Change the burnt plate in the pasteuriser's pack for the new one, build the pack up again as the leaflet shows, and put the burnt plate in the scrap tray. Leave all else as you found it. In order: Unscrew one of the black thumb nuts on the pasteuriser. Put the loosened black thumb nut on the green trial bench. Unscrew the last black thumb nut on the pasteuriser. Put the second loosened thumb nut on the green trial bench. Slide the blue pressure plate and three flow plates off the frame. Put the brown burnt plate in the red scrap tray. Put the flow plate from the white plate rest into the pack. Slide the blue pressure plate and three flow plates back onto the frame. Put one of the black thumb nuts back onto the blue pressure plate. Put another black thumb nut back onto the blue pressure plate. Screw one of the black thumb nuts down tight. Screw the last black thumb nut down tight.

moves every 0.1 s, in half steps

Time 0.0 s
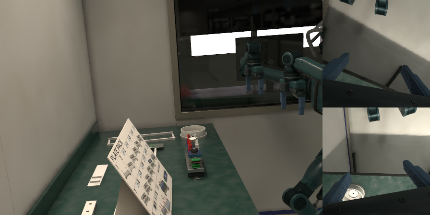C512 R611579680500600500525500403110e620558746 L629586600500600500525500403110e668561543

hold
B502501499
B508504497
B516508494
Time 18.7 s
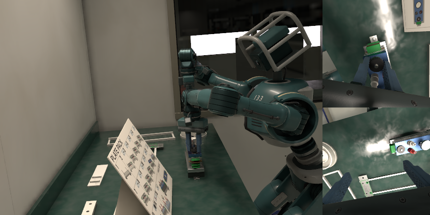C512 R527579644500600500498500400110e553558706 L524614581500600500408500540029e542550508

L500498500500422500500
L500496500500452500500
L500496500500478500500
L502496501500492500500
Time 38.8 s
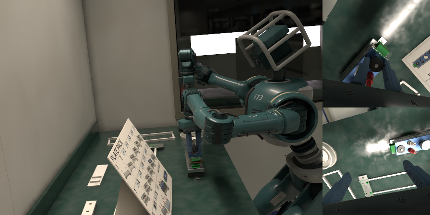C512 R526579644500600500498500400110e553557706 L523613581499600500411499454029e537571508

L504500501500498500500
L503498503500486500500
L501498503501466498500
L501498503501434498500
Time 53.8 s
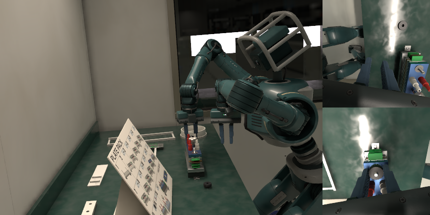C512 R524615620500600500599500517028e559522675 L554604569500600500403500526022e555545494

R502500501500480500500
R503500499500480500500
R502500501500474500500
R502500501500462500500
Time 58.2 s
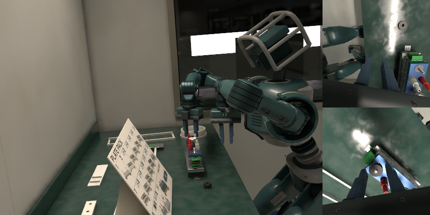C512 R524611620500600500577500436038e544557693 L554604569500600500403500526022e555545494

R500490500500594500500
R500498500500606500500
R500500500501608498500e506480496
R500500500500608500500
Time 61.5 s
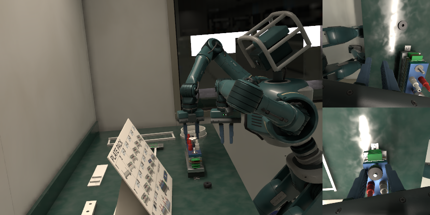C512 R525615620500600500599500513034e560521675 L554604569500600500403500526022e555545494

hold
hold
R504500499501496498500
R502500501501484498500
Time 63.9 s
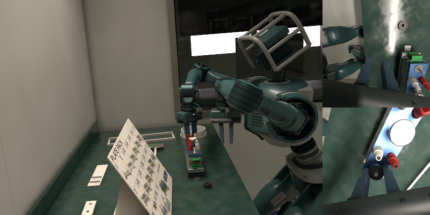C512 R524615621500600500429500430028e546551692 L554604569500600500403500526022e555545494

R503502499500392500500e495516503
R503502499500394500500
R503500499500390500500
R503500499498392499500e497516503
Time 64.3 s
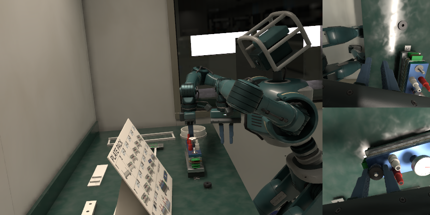C512 R524615621500600500504500400028e545556693 L554604569500600500403500526022e555545494

R503502499498392499500
R503502499498392499500
R503502499498396499500e496514501
R501500498498422499500
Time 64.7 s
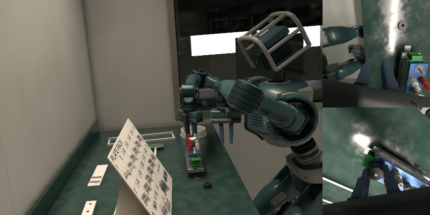C512 R524615621500600500575500434028e544559693 L554604569500600500403500526022e555545494

R501500498498450499500
R501500498498476499500
hold
hold
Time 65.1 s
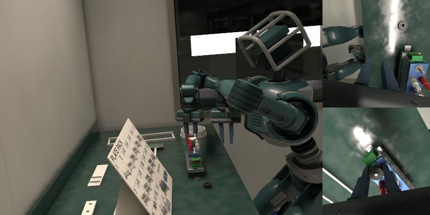C512 R524615620500600500588500453028e543559693 L554604569500600500403500526022e555545494

R501500498498500499514
R501500498498500499510
hold
hold
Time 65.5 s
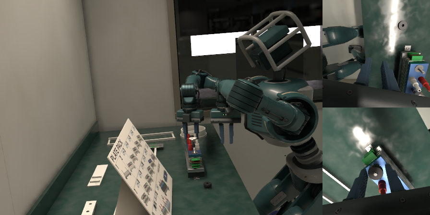C512 R524615620500600500588500453038e543560693 L554604569500600500403500526022e555545494

R500496500500504500500
R502482501500516500500
R501470503500534500500
R499478502501566498500
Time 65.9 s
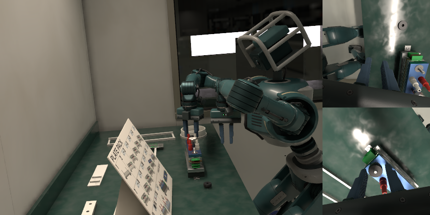C512 R524611620500600500581500442038e544558693 L554604569500600500403500526022e555545494

R498492499501594498500e506478496
R501500498500606500500
R500500500500610500500
R500500500500606500500e507478498
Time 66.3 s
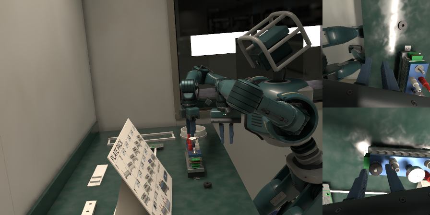C512 R524610620500600500528500404038e545554693 L554604569500600500403500526022e555545494

R500498500500608500500
R501500498500610500500
R501500498500608500500e506478494
R500500500500606500500
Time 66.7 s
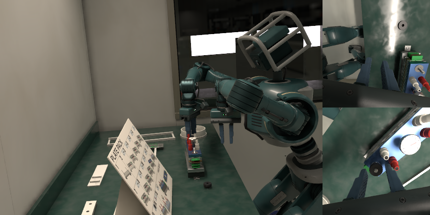C512 R525610620500600500439500421038e547549692 L554604569500600500403500526022e555545494

R500502500500606500500
R500502500500608500500e508476494
R498498499500608500500
R500498500500606500500
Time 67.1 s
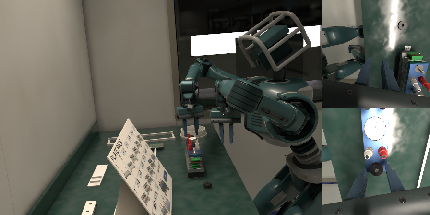C512 R525610620500600500400500490038e548544690 L554604569500600500403500526022e555545494

R500502500500608500500e513476494
R499502502500608500500
R499498502500608500500
R499498502500606500500e514470490
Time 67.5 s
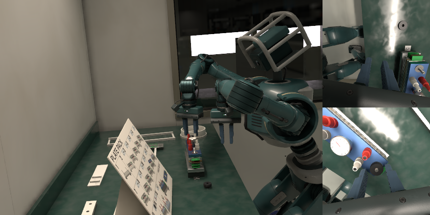C512 R525611620500600500419500559038e551539689 L554604569500600500403500526022e555545494

R500500500500608500500
R503500499500610500500
R502500501500608500500
R500498500502608501500e518464478
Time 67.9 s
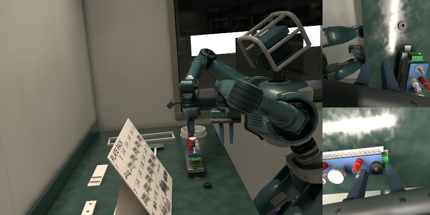C512 R525610620500600500499500600038e554533686 L554604569500600500403500526022e555545494

R501500498502608501500
R500500500500608500500
R500500500500606500500
R500500500500606500500
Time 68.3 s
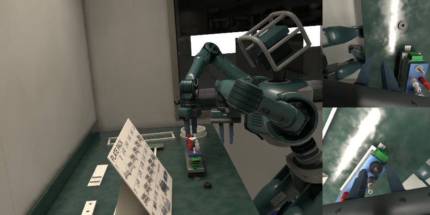C512 R525610620500600500572500569038e558525681 L554604569500600500403500526022e555545494

R498502499500604500500e509484484
R500516500500580500500
R499528502500548500500
R499522502500522500500
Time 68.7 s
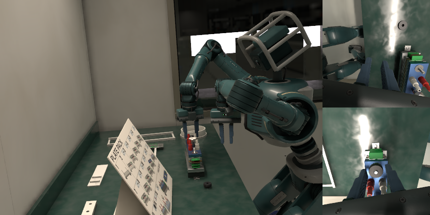C512 R524614620500600500599500516038e559523677 L554604569500600500403500526022e555545494

R502510501
hold
R500502500
R500500500500500500462
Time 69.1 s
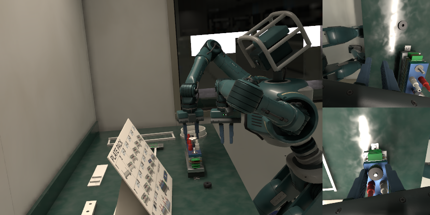C512 R525615620500600500599500513038e558523676 L554604569500600500403500526022e555545494

R500500500
hold
hold
R502500501500496500500
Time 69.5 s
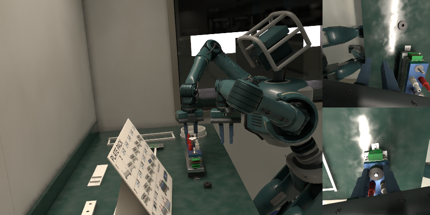C512 R524615620500600500599500513028e558523676 L554604569500600500403500526022e555545494

R502498501500484500500
R502498501500466500500
R502498501500434500500
R502498501500406500500
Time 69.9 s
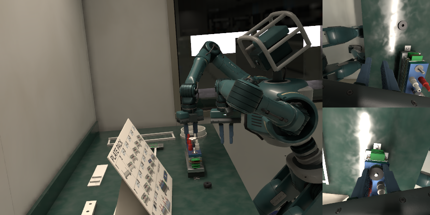C512 R524615620500600500592500540028e557525679 L554604569500600500403500526022e555545494

R502498501500392500500
R502498501500390500500
R502498501500392500500
R502498501500390500500
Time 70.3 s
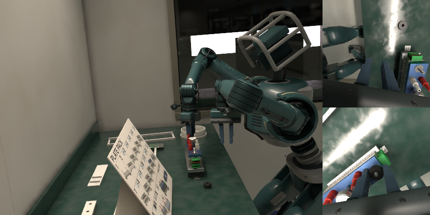C512 R525615620500600500543500590028e553533685 L554604569500600500403500526022e555545494

R500498500500390500500e489526515
R501498498500392500500
R501498498500392500500
R501498498500392500500
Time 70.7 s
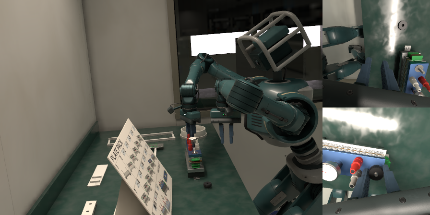C512 R525615621500600500453500588028e550539688 L554604569500600500403500526022e555545494

R501498498500392500500e491522510
R501498498500392500500
R501498498500392500500
R501500498500392500500e493522508
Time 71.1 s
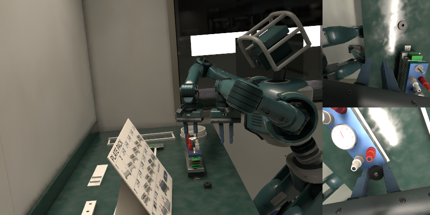C512 R525615621500600500403500525028e548545690 L554604569500600500403500526022e555545494

R501500498500392500500
R501500498500392500500
R501500498500392500500e492520504
R501500498500392500500
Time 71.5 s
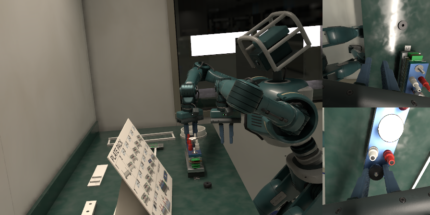C512 R524615621500600500416500446028e546550692 L554604569500600500403500526022e555545494

R501500498500390500500
R500500500500392500500e495516503
R500500500500394500500
R500500500500392500500
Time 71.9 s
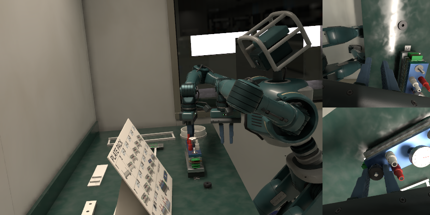C512 R524615621500600500473500404028e545554693 L554604569500600500403500526022e555545494

R500500500500390500500e496516501
R500500500500392500500
R501500498500392500500
R501500498500398500500
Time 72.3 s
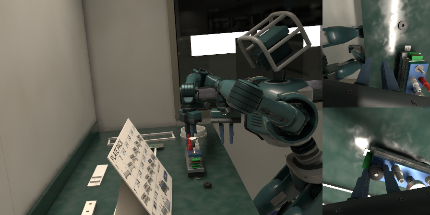C512 R524615621500600500561500421028e544558693 L554604569500600500403500526022e555545494

R503500499500422500500e498506499
R503498499500450500500
R503498499500476500500
hold
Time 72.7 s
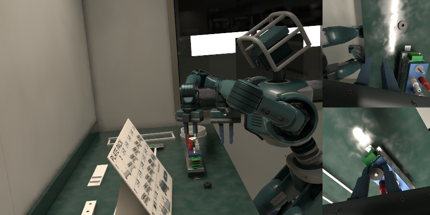C512 R524615620500600500588500452028e544559693 L554604569500600500403500526022e555545494

hold
R503498499500500500515
R503498499500500500510
hold
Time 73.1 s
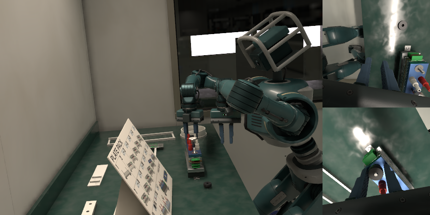C512 R524615620500600500588500453032e544559693 L554604569500600500403500526022e555545494

hold
R500498500500504500500
R500482500500516500500
R500468500500534500500
